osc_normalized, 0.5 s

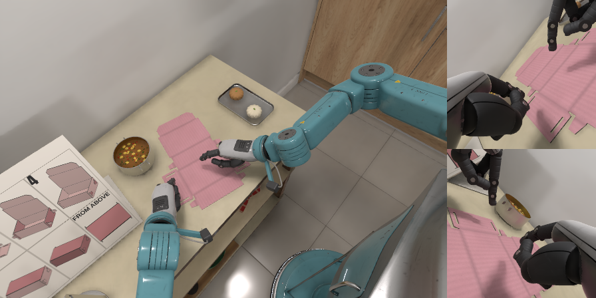R 539 9 866, 29 12 -95, 88 36 32, 0, tips 32 78 94, 29 110 121, 5 40 64. L 561 184 869, 19 -12 -97, -84 49 -22, 0, tips 32 -78 94, 28 -106 124, 5 -40 64. Base. Camera 291 232 1511, 38 -34 -86, -74 -67 -5

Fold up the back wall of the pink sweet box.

[0.061, 0.093, -0.112, 0.008, -0.041, 0.060, 1.00, 0.000, 0.000, 0.000, 0.000, 0.000, 0.000, 0.000, 0.000, 0.000, 0.080, -0.025, -0.102, -0.015, -0.034, -0.082, 1.00, 0.000, 0.000, 0.000, 0.000, 0.000, 0.000, 0.000, 0.000, 0.000, 0.000, 0.000, 0.000]
